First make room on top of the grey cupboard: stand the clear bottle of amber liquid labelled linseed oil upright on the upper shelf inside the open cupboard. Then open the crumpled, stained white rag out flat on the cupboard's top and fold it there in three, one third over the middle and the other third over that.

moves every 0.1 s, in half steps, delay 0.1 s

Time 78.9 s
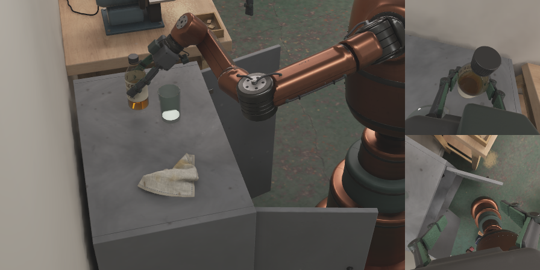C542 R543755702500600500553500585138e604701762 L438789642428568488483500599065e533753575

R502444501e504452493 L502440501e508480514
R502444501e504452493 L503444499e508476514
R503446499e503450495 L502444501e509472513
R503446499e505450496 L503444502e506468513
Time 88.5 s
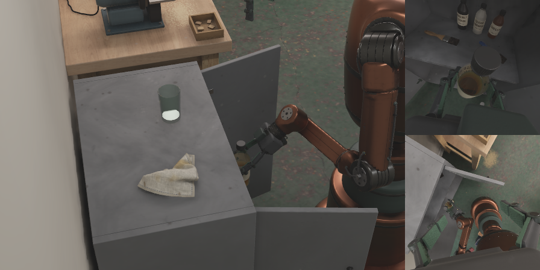C542 R543763702500600500553500585138e601716764 L521881636429568483478501597065e621832578

L449518487
L441520484
L438520482502500501500
L439522480e457498497
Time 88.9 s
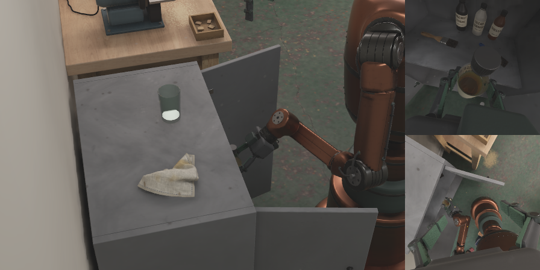C542 R543763702500600500553500585138e601716764 L512884634429568483478501597065e614832578

L440522479
L437520479
L436518481
L435516483500498500500
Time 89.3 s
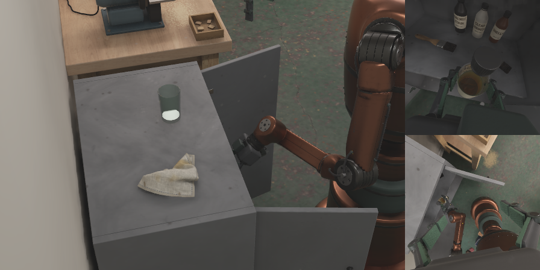C542 R543763702500600500553500585138e601716764 L501889630428568484478500597065e607831578

L435514480
L435514480e452490505
L435514480
L438516482
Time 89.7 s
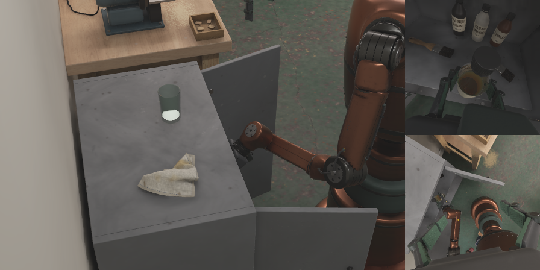C542 R543763702500600500553500585138e601716764 L489892627429568483477500597065e599830580

L447520483
L455522486
L468522491
L477516495
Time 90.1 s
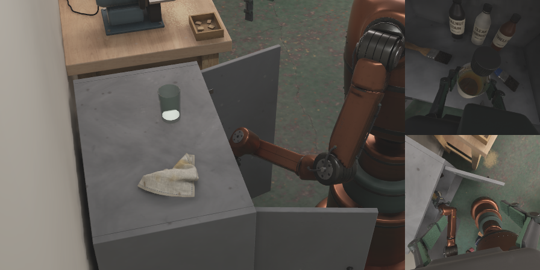C542 R543763702500600500553500585138e601716764 L479896624429568483477500597065e592829582

L489510498
hold
hold
hold
